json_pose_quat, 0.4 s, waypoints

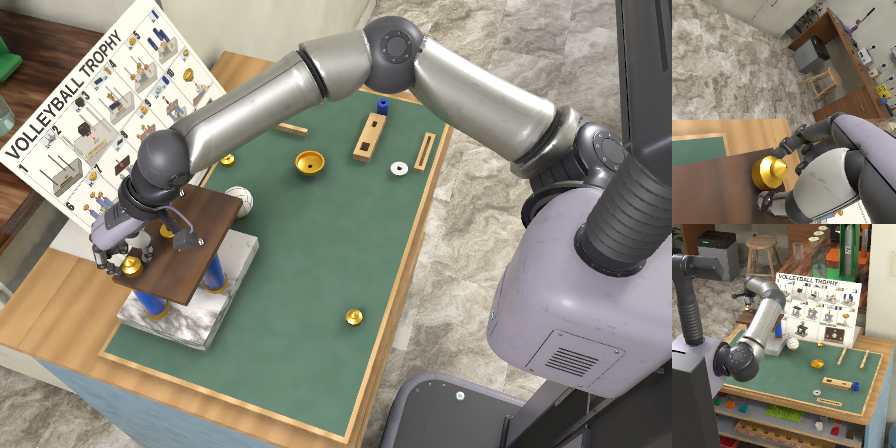R 616 91 181, 0 0 -100, 81 58 0, 17, tips 7 19 104, 17 59 106, 6 38 59, -9 35 52. Base. Camera 207 372 866, 19 -53 -83, -94 -33 -1
{"arm": {"position": [0.616, 0.091, 0.181], "rotation": [0.001, -0.457, -0.890, -0.002], "gripper": 0.017, "thumb": [0.007, 0.019, 0.104], "index": [0.017, 0.059, 0.106], "middle": [0.006, 0.038, 0.059], "ring": [-0.009, 0.035, 0.052]}, "base": [0.000, 0.000, 0.000]}

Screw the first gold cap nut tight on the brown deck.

{"arm": {"position": [0.617, 0.091, 0.180], "gripper": 0.000, "thumb": [0.004, 0.035, 0.104], "index": [0.022, 0.044, 0.103], "middle": [0.006, 0.038, 0.058], "ring": [-0.009, 0.035, 0.051]}}
